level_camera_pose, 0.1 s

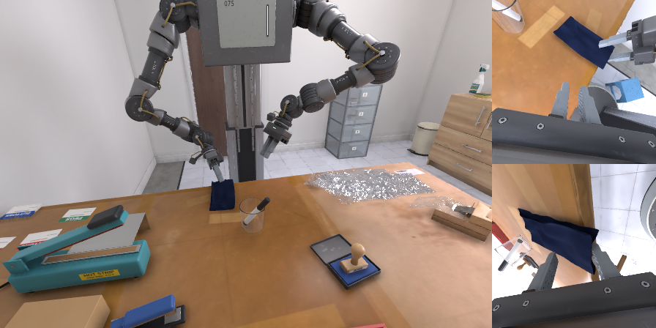R -125 494 808, 38 72 -59, -13 67 73, 56. L 61 372 799, -52 82 -25, -48 -4 87, 16. Camera 518, -2 46 89, 100 4 0
R469623452538572441487567573056 L515593450448582475452496587016

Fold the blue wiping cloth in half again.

R469622453538572441487567573016
